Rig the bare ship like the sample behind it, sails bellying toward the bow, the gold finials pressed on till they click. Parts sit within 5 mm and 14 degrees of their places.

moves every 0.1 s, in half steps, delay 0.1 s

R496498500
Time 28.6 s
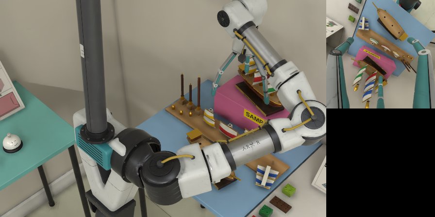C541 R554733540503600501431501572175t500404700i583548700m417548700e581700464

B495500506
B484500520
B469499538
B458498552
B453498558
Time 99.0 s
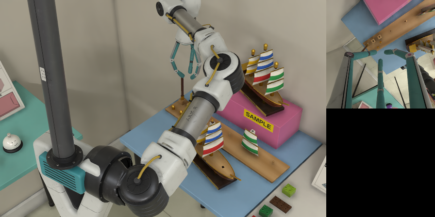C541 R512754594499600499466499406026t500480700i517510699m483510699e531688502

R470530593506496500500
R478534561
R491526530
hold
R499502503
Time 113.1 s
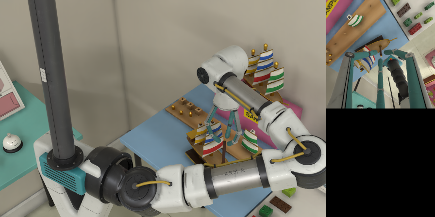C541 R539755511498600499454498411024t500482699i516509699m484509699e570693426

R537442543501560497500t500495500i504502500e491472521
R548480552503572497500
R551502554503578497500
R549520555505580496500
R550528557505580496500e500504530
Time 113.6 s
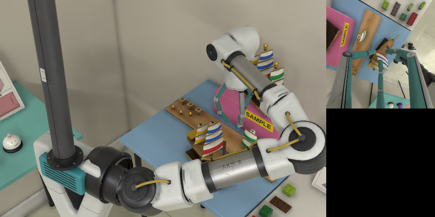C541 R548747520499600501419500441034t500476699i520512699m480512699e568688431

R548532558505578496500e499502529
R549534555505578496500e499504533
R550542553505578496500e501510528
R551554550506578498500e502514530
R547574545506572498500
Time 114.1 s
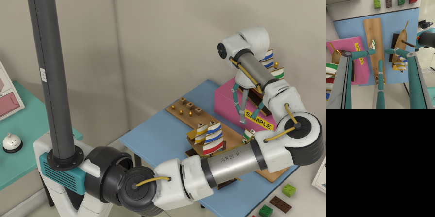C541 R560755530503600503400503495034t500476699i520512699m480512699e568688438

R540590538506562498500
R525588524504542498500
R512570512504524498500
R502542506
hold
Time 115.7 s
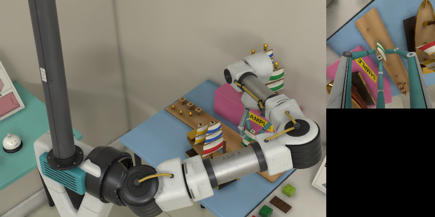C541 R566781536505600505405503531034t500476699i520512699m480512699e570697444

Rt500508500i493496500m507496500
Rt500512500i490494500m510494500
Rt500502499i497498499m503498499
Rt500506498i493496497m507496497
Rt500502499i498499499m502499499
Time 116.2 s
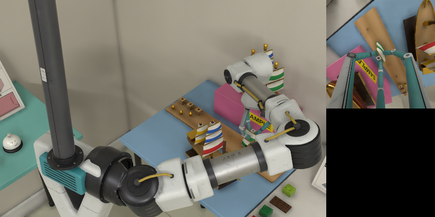C541 R566781536505600505405503531016t500486699i513507699m487507699e570697444

Rt500506499i494497499m506496499
Ri494497499m506496499
R497496499
R497488499m506496498
R497476499t500505499
R497468499i494496498
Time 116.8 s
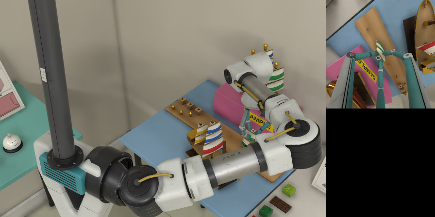C541 R566781536505600505405503531013t500487699i511506699m489507699e570697444

R497466499
R497474499m507496498
hold
hold
hold
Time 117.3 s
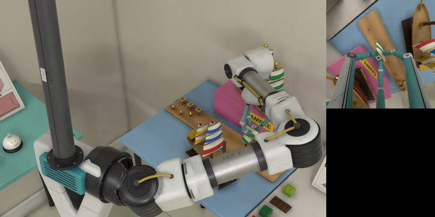C541 R566776536505600505405503531013t500487699i511506699m489507699e570696444

hold
R496478500
R495456498500496500500
R490422491500490500500e493468488
R484400483497480499500
R473384472497466499500
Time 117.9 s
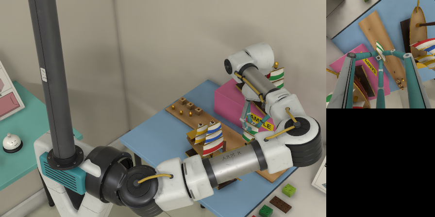C541 R566770536505600505404503529013t500487699i511506699m489507699e569694443

R460384462496450500500
R455396454496438500500
R450410449496430500500e496478465
R449426446496426500500i493498498m506495497e496482465
R448438444496424500500e498488464
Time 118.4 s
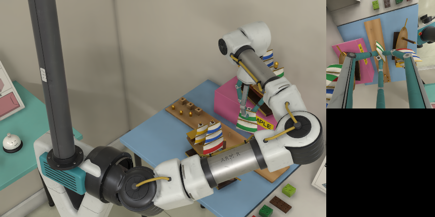C541 R559748529504600505400504493013t500487699i511506699m489507699e568686437

R447444442496424500500e499492466
R449446441496424500500
R447446442494424502500
R447452440494424502500
R447456442494424502500i495496498m507496498
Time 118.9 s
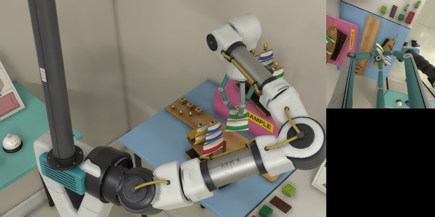C541 R548736518502600504419504441013t500487699i510507699m489506699e567684430

R450462443496430502500e498498470
R463484457496448502500
R476506473498470501500
R487514490
hold
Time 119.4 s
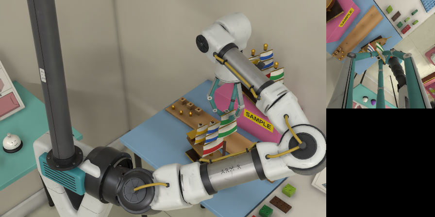C541 R539731509500600502452501412013t500487699i511506699m489507699e567684425

hold
hold
R497498499
hold
hold
R500500500498498501500
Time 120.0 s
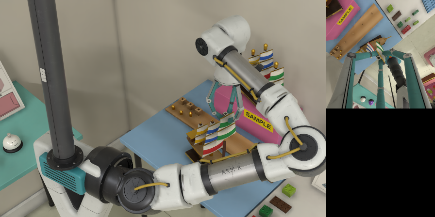C541 R539732508499600501453501411013t500487699i511506699m489507699e567684425

R503504501498496501500
R503506503
R501506502
R498506501i494498498
R496508500
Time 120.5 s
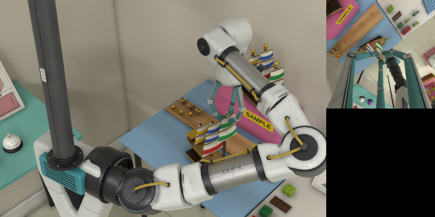C541 R540733509499600500455500411013t500487699i511506699m489507699e567685425

R496510500
R495512498
R497514497
R497514497
R497510499
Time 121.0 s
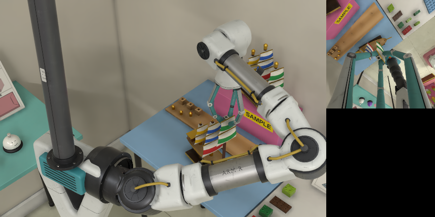C541 R540736509499600500455500411013t500487699i511507699m489507699e568686425

hold
hold
hold
R497514499500502500500
R497532499500506500500
R497562499e508526488
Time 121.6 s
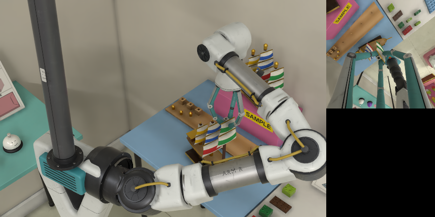C541 R540738509499600500455500411013t500487699i511507699m489507699e568687425

R497582499500504500500e510534487
R497596499e512540486
R498594501e511542491
R496576502
R496554500t500503500i496497499m505496498
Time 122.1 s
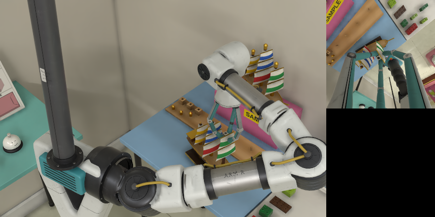C541 R540755509499600500452499412013t500487699i511507699m489507699e570693424

R495530498t500501500i499499500m502499500
R497512497t500499500i501500500m499500500
Ri501501500m499501500
Rt500498500i502501500m498501500
Rt500497500i502502500m498501500
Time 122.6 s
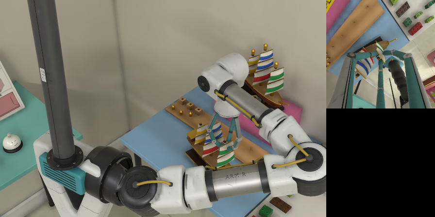C541 R540762508499600500452500412015t500486699i512507699m488507700e571697423

Rt500494500i505503500m495503500
Ri505503500m495503500
Rt500496500
Ri502501500m498501500
hold
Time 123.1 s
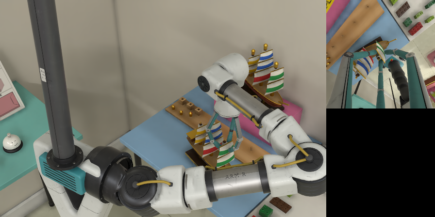C541 R540762508499600500452500412029t500479699i518511699m482511700e571697423

hold
R496478500
R496452502
R494418507500502500500
R489396515500506500500t500502500i499499500m501499500e487454516
R478394540500514500500t500504499i495497499m506497498e481438543
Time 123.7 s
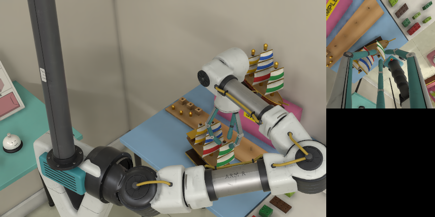C541 R540756509499600501452500412030t500479699i518511699m481511700e571694424

R464406569499524498500t500501500i499499500m501499500e476434573
R453444595499532498500e476446597
R448482613500540500500e474460609
R444516621502542499500e472474614
R441538622502542499500e468484615
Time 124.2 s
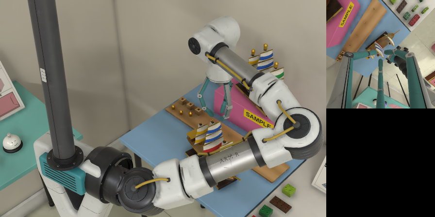C541 R533740523499600500438500422026t500480699i517510699m483510700e565682440

R441548622502542499500
R442552620502542499500
R442550620504542498500
R441548618504542498500e450506608
R442546620504542498500e443508606
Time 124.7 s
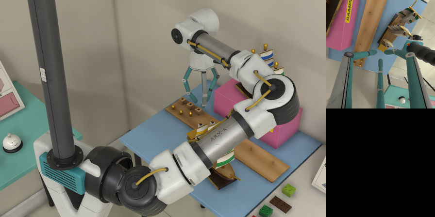C541 R522750548500600500417500445027t500480699i517510699m483510700e557680466

R441544622504540498500e435512608
R443546624504540498500e430522607
R445550623504540498500e425530605
R446554618504540500500e423536600
R447562611504540500500
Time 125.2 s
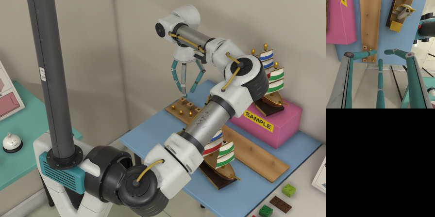C541 R510760574501600501404501472027t500480699i517510699m483510700e542682490

R451574601502536499500
R455588590502532499500
R466604573502526499500e438572565
R475612554504518498500e454570550
R485600532504512498500e472558531
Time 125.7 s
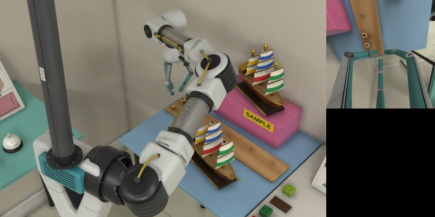C541 R501777594501600501400501497027t500480699i517510699m483510700e525694508

R491580515
R497546503
R497522499
hold
hold
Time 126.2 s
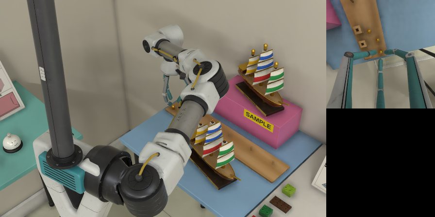C541 R499793598502600502400502503027t500480699i517510699m483510700e522702512

hold
R497514499
R497530497
R495540498
R495536498
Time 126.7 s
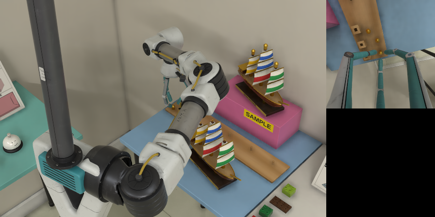C541 R499796598502600502400502503027t500480699i517510699m483510700e522704512

R496522500
R497508499
hold
Rt500502500i498499500m503499500
Rt500504500i496498500m505498500
Rt500504500m505497500
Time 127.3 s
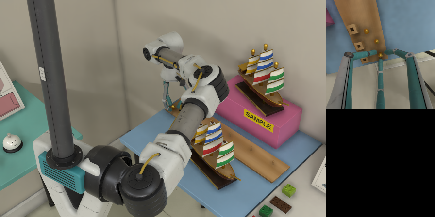C541 R499800598502600502400502503026t500480699i517510699m483510700e523707513

Rt500504500i496498500m504497500
Rt500504500i496498500m504498500
Rt500504500i497498500
Rt500504499i496497499m506497498
Rt500507497i491494496m510493495
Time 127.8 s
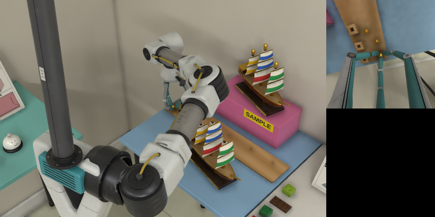C541 R499800598502600502400502503013t500487699i511507699m489506700e523707513

Ri490494496m510493495
R497490499m509494496
R497482499i491496497m508495497
R497476499
R497478499
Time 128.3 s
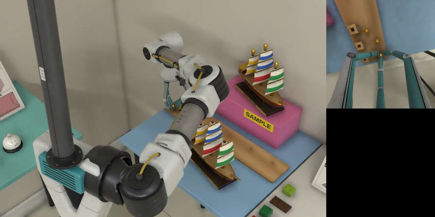C541 R499799598502600502400502503010t500488699i510506699m491505699e523706512

R499484498
R499490498
hold
hold
hold
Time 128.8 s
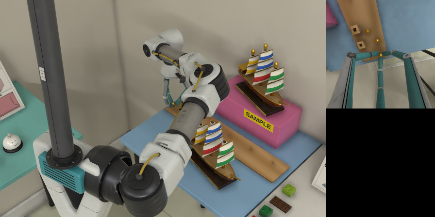C541 R499796598502600502400502503010t500488698i510506699m491505699e523705512

R501486487e507488495
R506472474e521474483
R515454448e545458464
R523442425e566450444
R531434409e576444429
R534430401
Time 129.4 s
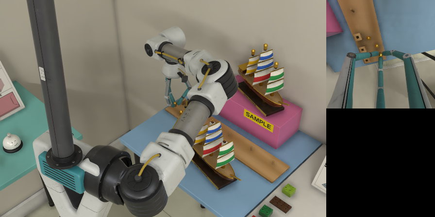C541 R501790591502600503400502503010t500488698i510506699m491505699e530698506

R535428397
R535430397e564448415
R535430397e559452412
R533428397e553456410
R534428395e551460405
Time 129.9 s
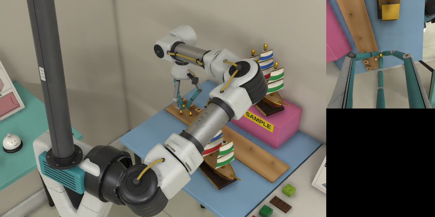C541 R510776570502600503400502503010t500488698i510506699m491506699e545686488

R536430394e549464399
R538432393e545470396
R537436396e542478398
R533444402i491494496m508494497e536486405
R526456413e531492413
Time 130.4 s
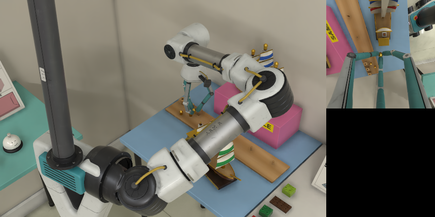C541 R518761548502600503400502503010t500488698i510506699m491506699e556678466

R518482438e523502441
R509504464e515508468
R500512485
R498508496
R497502499
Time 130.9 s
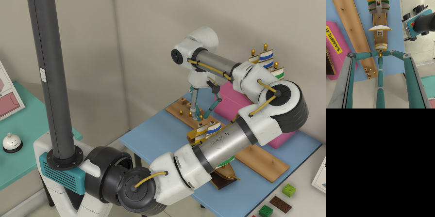C541 R522758536502600503400502503010t500487699i510506698m491505699e560677454

hold
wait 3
R495498498
hold
R495500498
R495502498
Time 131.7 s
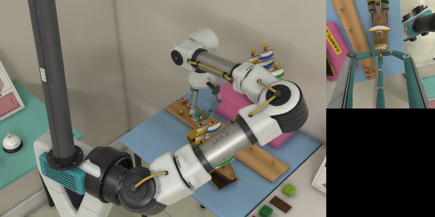C541 R522759535502600502400502503010t500487699i510506698m491505699e560678455

R495504498
R497504497
R497506499
R497506499
R497504499
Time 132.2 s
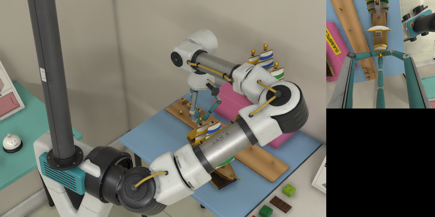C541 R522760535502600502400502503010t500487699i510506698m491505699e560678455

hold
hold
hold
R496502500
R494506500
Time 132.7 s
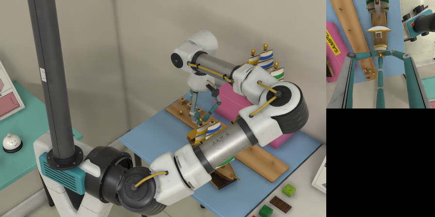C541 R522761535502600502400502503010t500487699i510506698m491505699e561678455

R494508500
R496506500
hold
hold
R497496499
R497490499i492495497
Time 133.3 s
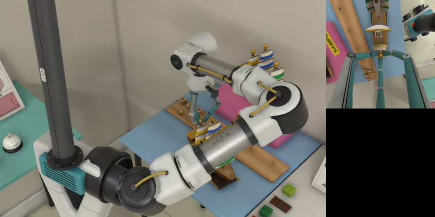C541 R522762535502600502400502503010t500487699i510505698m491505699e561679455

R497488499
hold
hold
hold
hold
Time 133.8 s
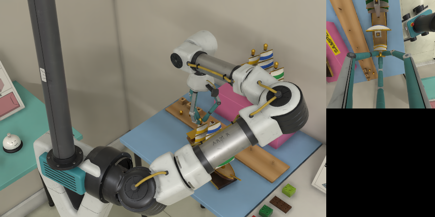C541 R522761535502600502400502503010t500487699i510506698m491505699e561679455

R497502499
R497504499t500505499i494496498m507496498
R497506499t500502499i498499499m502499499
Rt500499500i501500500m499500500
Rt500499500i501501500m499501500
Rt500498500i501501500m498501500
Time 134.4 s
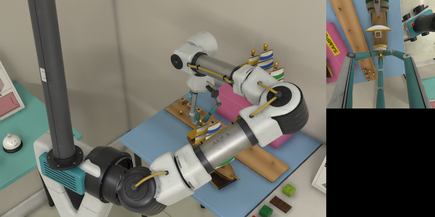C541 R522762535502600502400502503014t500486699i511507699m489506699e561679455

Rt500498500i502501500m498501500
Rt500497500i503501500m497501500
Ri503502500m496502500
Rt500498500i503502500m496502500
hold
Rm499501500
Rt500499501i501500501
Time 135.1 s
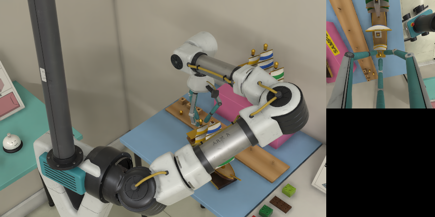C541 R522762535502600502400502503024t500482699i516509699m484509699e561679455

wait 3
R497478499
R498462505500498500500t500503500i497499500m502499500e495488498
R490462532500494500500t500504499i495498499m504498499e484484524
R481478564500488500500t500508497i490494496m509495497e475488554
R471512592500482500500t500502500i498499500m501500500
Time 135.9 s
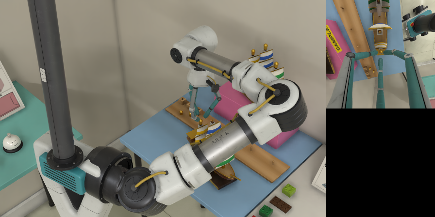C541 R521757538502600503400502501018t500484699i513508699m487508699e560677456

R469540606500480500500t500499501i503501501
R466560605500480500500i505503502
R465568603502480499500
R465572603502480499500t500499500e457544598
R466572605502480499500
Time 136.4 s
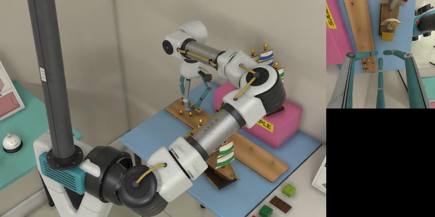C541 R515767560501600502401501487018t500485699i514508699m487508699e552681476

R466574605502482499500
R467576603502482499500
R470578599504482498500
R474576593504482498500e441564577
R480568571502486499500e450554558
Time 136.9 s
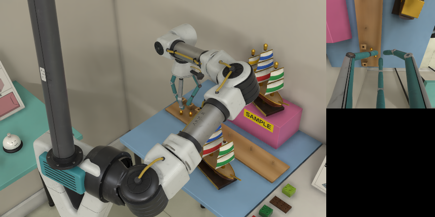C541 R509783582501600502404501473019t500484699i514508699m487508699e540693496

R487556547502492499500
R492534523
hold
hold
hold
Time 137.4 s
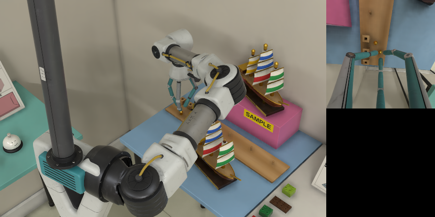C541 R507792590501600502405501469019t500484699i514508699m487508699e533701505

hold
R497514499
R497530499
R497538499
R496534500
R496520500
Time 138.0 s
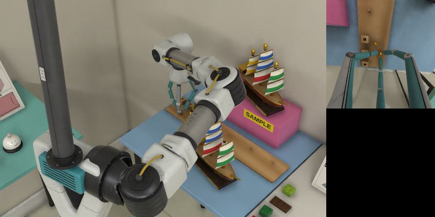C541 R507796590501600502405501469019t500484699i514508699m487508699e533703505

hold
hold
Rt500503500i498499500m501499500
Rt500505500i496498500m503498500
hold
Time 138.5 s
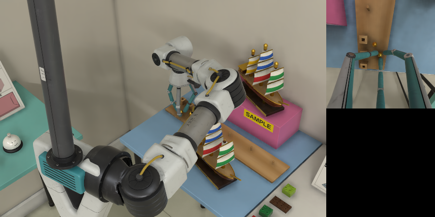C541 R507799591501600502405501469017t500486699i513507699m487508699e533705505

Rt500501500m501499500
Rt500505498i494496498m506496498
Rt500507497i492495496m509495496
Rt500508497i491495496m510494496
R497492499t500507498
